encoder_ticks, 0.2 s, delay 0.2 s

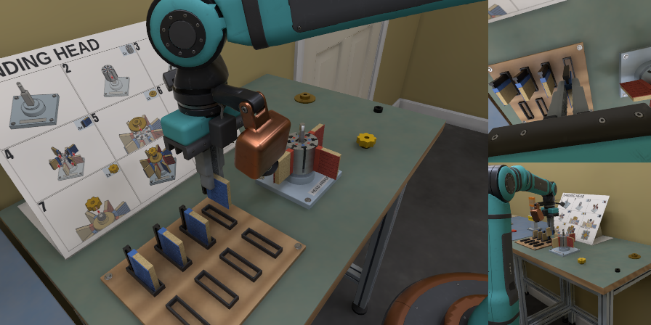R joints -59 2 99 0 79 -145, 376 526 94, 0 0 -100, 41 -91 0, 10. Camera -6 640 408, 74 -33 -59, -43 -90 -4
1376,2069,3179,2048,2943,396,10

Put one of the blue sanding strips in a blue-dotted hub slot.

1375,2067,3168,2048,2957,397,0
